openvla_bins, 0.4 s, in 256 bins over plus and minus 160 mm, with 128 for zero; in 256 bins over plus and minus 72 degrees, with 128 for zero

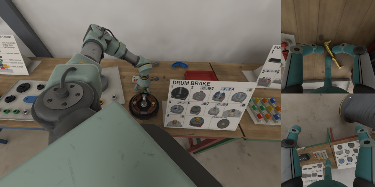R 523 247 89, 0 59 81, -67 -60 44, 142, tips 0 -82 147, 71 41 147, -71 41 147. L 22 -19 843, 0 59 81, 63 63 -46, 23, tips 0 20 133, 17 -10 133, -17 -10 132. Base. Head 48 54. Camera 676, 0 -59 -81

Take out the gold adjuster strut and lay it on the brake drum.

128 128 128 128 128 128 255 128 128 128 128 128 128 128 128 128 128 130 130 128 128 128 42 128 128 128 128 128 128 128 128 128 128 128 128 128 128
